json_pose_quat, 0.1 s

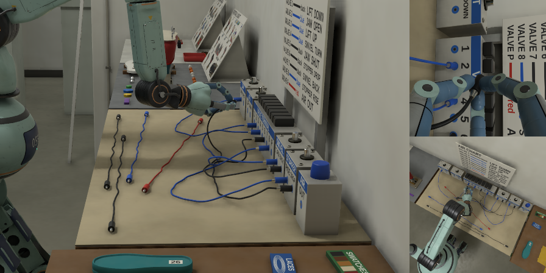R 595 101 905, 84 49 -22, 46 -43 78, 9, tips 0 -13 145, 9 6 144, -11 7 145. Base. Camera 401 -1763 1344, 7 96 -28, 100 -6 2
{"arm": {"position": [0.595, 0.101, 0.905], "rotation": [0.123, 0.583, 0.521, 0.612], "gripper": 0.009, "thumb": [0.000, -0.013, 0.145], "index": [0.009, 0.006, 0.144], "middle": [-0.011, 0.007, 0.145]}, "base": [0.000, 0.000, 0.000]}

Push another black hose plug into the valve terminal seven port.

{"arm": {"position": [0.597, 0.069, 0.900], "rotation": [0.132, 0.631, 0.463, 0.609], "gripper": 0.000, "thumb": [0.002, -0.001, 0.139], "index": [-0.008, -0.005, 0.132], "middle": [0.003, 0.000, 0.137]}}
